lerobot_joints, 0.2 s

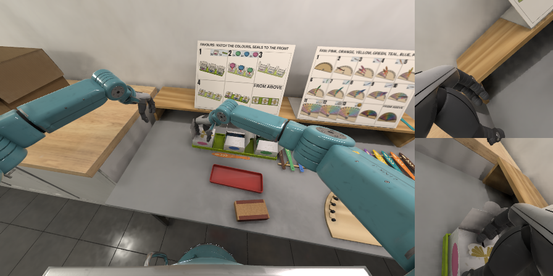R joints 75 11 -81 63 64 -46 12, 604 23 868, -1 5 -100, 73 68 3, 57, tips 15 7 124, 21 69 125, 4 91 125. L joints 82 44 -75 82 59 -61 35, 639 260 962, 0 0 -100, -99 11 0, 52, tips 15 -13 124, 21 -80 125, 4 -80 125. Torso joints 305. Base. Head 0 48. Camera 147 0 1359, 66 0 -75, 0 -100 0
{"right_j1.pos": 75.3, "right_j2.pos": 10.8, "right_j3.pos": -80.9, "right_j4.pos": 63.1, "right_j5.pos": 63.8, "right_j6.pos": -45.8, "right_j7.pos": 11.8, "right_grip.pos": 60, "right_thumb_x.pos": 14.7, "right_thumb_y.pos": 7.3, "right_thumb_z.pos": 124.5, "right_index_x.pos": 20.8, "right_index_y.pos": 68.9, "right_index_z.pos": 125.4, "right_middle_x.pos": 3.7, "right_middle_y.pos": 90.6, "right_middle_z.pos": 125.2, "left_j1.pos": 81.9, "left_j2.pos": 43.8, "left_j3.pos": -74.7, "left_j4.pos": 81.8, "left_j5.pos": 58.6, "left_j6.pos": -61.0, "left_j7.pos": 34.6, "left_grip.pos": 54, "left_thumb_x.pos": 15.1, "left_thumb_y.pos": -13.5, "left_thumb_z.pos": 124.1, "left_index_x.pos": 21.0, "left_index_y.pos": -80.0, "left_index_z.pos": 125.4, "left_middle_x.pos": 4.2, "left_middle_y.pos": -80.1, "left_middle_z.pos": 125.3, "t1.pos": 305.3, "forward.pos": 0.0, "left.pos": 0.0, "turn_left.pos": 0.0, "pan.pos": -0.1, "tilt.pos": 48.3}

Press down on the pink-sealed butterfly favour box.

{"right_j1.pos": 75.2, "right_j2.pos": 10.8, "right_j3.pos": -80.9, "right_j4.pos": 63.1, "right_j5.pos": 63.4, "right_j6.pos": -45.5, "right_j7.pos": 12.1, "right_grip.pos": 58, "right_thumb_x.pos": 16.6, "right_thumb_y.pos": 9.4, "right_thumb_z.pos": 124.5, "right_index_x.pos": 20.8, "right_index_y.pos": 68.9, "right_index_z.pos": 125.4, "right_middle_x.pos": 3.7, "right_middle_y.pos": 90.5, "right_middle_z.pos": 125.1, "left_j1.pos": 81.9, "left_j2.pos": 43.8, "left_j3.pos": -74.7, "left_j4.pos": 81.8, "left_j5.pos": 58.6, "left_j6.pos": -61.0, "left_j7.pos": 34.6, "left_grip.pos": 54, "left_thumb_x.pos": 15.3, "left_thumb_y.pos": -13.7, "left_thumb_z.pos": 124.2, "left_index_x.pos": 21.0, "left_index_y.pos": -79.6, "left_index_z.pos": 125.5, "left_middle_x.pos": 4.2, "left_middle_y.pos": -79.4, "left_middle_z.pos": 124.9, "t1.pos": 305.3, "forward.pos": 0.1, "left.pos": 0.0, "turn_left.pos": 0.0, "pan.pos": -0.1, "tilt.pos": 48.3}
